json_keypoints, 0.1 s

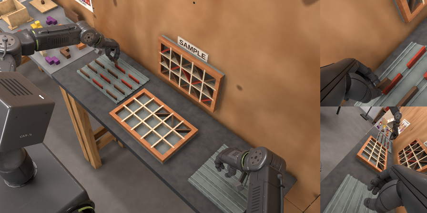R 500 -252 131, 0 0 -100, 17 99 0, 14, tips 13 26 104, 20 53 105, 5 53 105, -9 33 55, -17 33 50. L 618 430 70, 0 -1 -100, -99 12 0, 1, tips 12 -33 104, 20 -47 105, 5 -47 105, -8 -34 49, -18 -34 44. Base. Camera 41 -435 995, 45 45 -78, 71 -70 0
{"right": {"points": [499.9, -252.3, 250.6, 496.6, -268.8, 130.6, 502.4, -235.4, 130.7], "thumb": [13.0, 26.2, 104.4], "index": [19.5, 52.6, 105.0], "middle": [5.3, 52.8, 104.8], "ring": [-8.5, 33.4, 55.2], "little": [-17.4, 32.8, 50.0]}, "left": {"points": [617.7, 430.6, 190.0, 607.5, 430.8, 70.0, 628.6, 428.3, 70.1], "thumb": [12.3, -32.7, 104.5], "index": [20.0, -46.5, 105.2], "middle": [4.5, -46.5, 105.5], "ring": [-8.4, -34.2, 49.4], "little": [-17.6, -34.2, 44.2]}, "base": [0.0, 0.0, 0.000]}

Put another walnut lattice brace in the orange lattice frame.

{"right": {"points": [500.1, -252.2, 250.5, 496.9, -268.8, 130.5, 502.7, -235.1, 130.6], "thumb": [13.1, 26.0, 104.5], "index": [19.1, 52.4, 105.0], "ring": [-8.6, 33.5, 54.8], "little": [-17.7, 32.8, 50.3]}, "left": {"points": [609.5, 363.0, 190.0, 600.9, 361.4, 69.9, 620.2, 356.0, 70.3], "thumb": [13.4, -46.7, 99.5], "index": [18.3, -40.1, 103.4], "middle": [4.4, -40.4, 102.3], "ring": [-8.4, -34.9, 48.1], "little": [-17.6, -34.0, 42.9]}, "base": [0.0, 0.1, 0.000]}
